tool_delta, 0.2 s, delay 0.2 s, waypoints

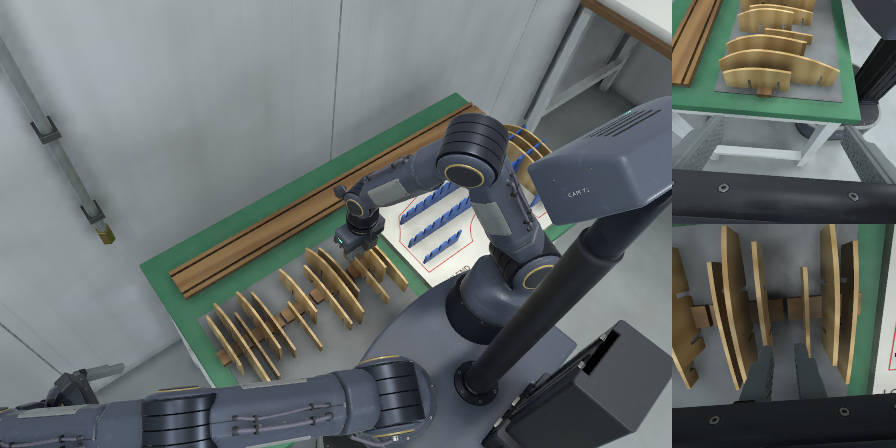R 106 1063 637, -1 100 1, 79 0 61, 19. L -322 981 269, 61 64 46, 61 0 -79, 110. Base. Camera 1191, 5 83 56, 100 -5 0

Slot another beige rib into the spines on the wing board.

R502400499501499500504 L501499501500500500500 B501500500
